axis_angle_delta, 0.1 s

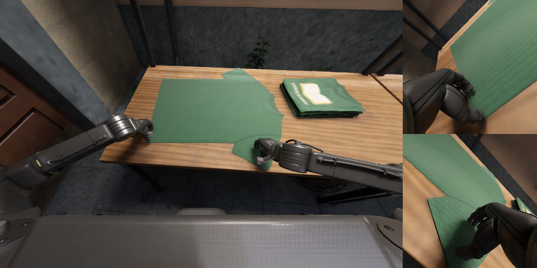R 370 -241 849, 0 0 -100, 100 0 0, 53, tips 12 7 104, 18 72 105, 4 72 105, -10 73 102, -23 74 92. L 468 237 850, 0 0 -100, -100 0 0, 44, tips 13 -11 105, 18 -68 106, 4 -68 105, -10 -68 102, -23 -70 92. Base. Head 0 56. Camera 123 0 1362, 56 0 -83, 0 -100 0

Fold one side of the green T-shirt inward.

right position: -0.2 0.0 -0.7; gripper: 5.3; thumb: 0.0 0.0 0.0; index: 0.0 0.0 0.0; middle: 0.0 0.0 0.0; ring: 0.0 0.0 0.0
left position: 0.3 0.0 -0.8; rotation: 0.12 0.95 0.29 0.1; gripper: 4.4; thumb: 0.0 0.0 0.0; index: 0.0 0.0 0.0; middle: 0.0 0.0 0.0; ring: 0.0 0.0 0.0; little: 0.0 0.0 0.0
base: 0.0 0.0 0.0
